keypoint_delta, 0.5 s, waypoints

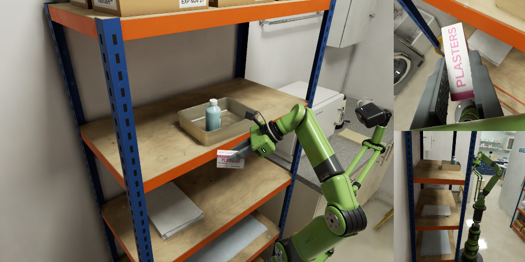R 101 492 683, -76 64 11, 11 -4 99, 24. Camera 1875, 0 50 86, 100 1 0

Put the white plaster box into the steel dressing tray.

R527398538516489610552487584
